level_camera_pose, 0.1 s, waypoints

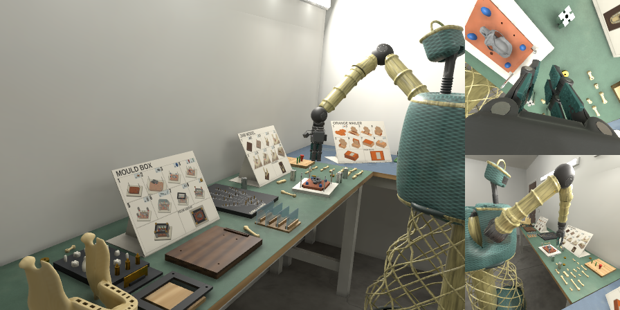R 474 485 2140, 0 100 -1, -5 1 100, 21. Base. Camera 1487, 1 22 97, 100 -4 0
R618621785500600499495501600021 B500500500

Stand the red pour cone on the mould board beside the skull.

R618621794500600500499500600021
